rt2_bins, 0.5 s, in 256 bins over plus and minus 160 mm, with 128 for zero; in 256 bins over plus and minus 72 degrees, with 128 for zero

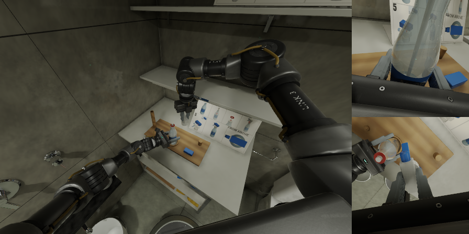R 593 -160 1117, 0 -1 -100, 15 -99 1, 21. L 617 -111 940, 32 -93 -17, -95 -32 0, 57. Base. Head -11 44. Camera 131 -16 1589, 71 -14 -69, -19 -98 0

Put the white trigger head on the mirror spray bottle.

0 129 139 130 129 128 123 255 128 128 128 128 128 128 145 128 128 128 128 128
